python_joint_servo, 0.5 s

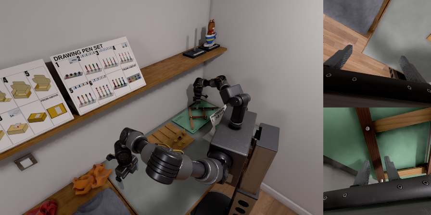R joints 97 63 -123 61 -67 15 62, 481 -658 70, 0 0 -100, -49 87 0, 34. L joints -21 139 21 108 -65 39 135, 447 448 360, 0 0 -100, 0 -100 0, 110. Torso joints 720. Base. Camera 7 826 1201, 42 -69 -59, -87 -49 -4
right.servo_j([1.691, 1.095, -2.154, 1.068, -1.172, 0.268, 1.076])
right.gripper.move(0.034)
left.servo_j([-0.372, 2.419, 0.361, 1.881, -1.133, 0.679, 2.358])
left.gripper.move(0.110)
torso.move(0.720)
base.move(0.000, 0.000, 0.000)

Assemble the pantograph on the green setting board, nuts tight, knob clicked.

right.servo_j([1.805, 1.162, -2.087, 1.430, -1.285, 0.127, 1.150])
left.servo_j([-0.374, 2.419, 0.361, 1.879, -1.133, 0.679, 2.358])
